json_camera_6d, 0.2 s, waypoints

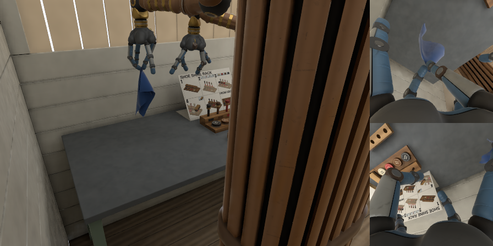R 36 -280 1261, -4 87 50, -73 -36 58, 56, tips 0 -38 179, 146 0 157, 0 37 179, -146 0 158. L -198 -277 1180, 0 91 42, 88 -20 43, 1, tips 0 -5 177, 120 0 176, 2 -25 176, -116 0 177. Base. Camera 640, -1 -91 -42
{"right": {"position": [0.036, -0.280, 1.261], "rotation": [-0.681, 0.340, -0.648, -0.731, -0.365, 0.577], "gripper": 0.056, "thumb": [0.000, -0.038, 0.179], "index": [0.146, 0.000, 0.157], "middle": [0.000, 0.037, 0.179], "ring": [-0.146, 0.000, 0.158]}, "left": {"position": [-0.198, -0.277, 1.180], "rotation": [-0.479, -0.365, 0.798, 0.878, -0.203, 0.434], "gripper": 0.001, "thumb": [0.000, -0.005, 0.177], "index": [0.120, 0.000, 0.176], "middle": [0.002, -0.025, 0.176], "ring": [-0.116, 0.000, 0.177]}, "base": [0.000, 0.000, 0.000]}

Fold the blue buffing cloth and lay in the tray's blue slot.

{"right": {"position": [0.035, -0.277, 1.260], "rotation": [-0.688, 0.327, -0.648, -0.724, -0.373, 0.581], "gripper": 0.056, "thumb": [0.000, -0.038, 0.179], "index": [0.146, 0.000, 0.157], "middle": [0.000, 0.037, 0.179], "ring": [-0.146, 0.000, 0.157]}, "left": {"position": [-0.200, -0.276, 1.180], "rotation": [-0.471, -0.366, 0.802, 0.882, -0.199, 0.427], "gripper": 0.000, "thumb": [0.000, -0.008, 0.174], "index": [0.120, 0.000, 0.176], "middle": [0.000, -0.017, 0.173], "ring": [-0.117, 0.000, 0.177]}, "base": [0.000, 0.000, 0.000]}
